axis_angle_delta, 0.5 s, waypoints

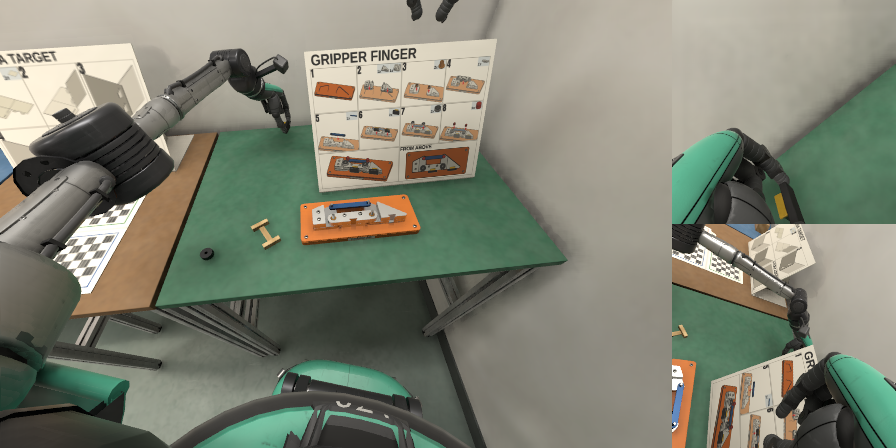R 568 -39 352, 0 0 -100, 26 97 0, 7, tips 16 31 125, 15 63 125, 6 43 74, -10 41 66, -21 39 59. L 759 285 63, 1 -20 -98, -100 -6 0, 22, tips 15 -21 124, 15 -71 125, 6 -45 63, -10 -43 56, -22 -42 51. Base. Camera 141 14 421, 59 12 -80, 17 -99 -2

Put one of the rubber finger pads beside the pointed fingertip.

right position: 0.0 0.1 0.1; gripper: 0.7; thumb: 0.0 0.0 0.0; index: 0.0 0.0 0.0; middle: 0.0 0.0 0.0; ring: 0.0 0.0 -0.1; little: 0.1 0.0 -0.1
left position: -8.5 -3.5 2.0; rotation: -0.25 0.07 -0.97 0.5; gripper: 0.7; thumb: 0.1 -1.0 -0.2; index: 0.1 1.0 -0.2; middle: 0.0 0.0 0.1; ring: 0.0 0.0 0.0; little: 0.1 0.1 0.1
base: 0.0 0.0 0.0
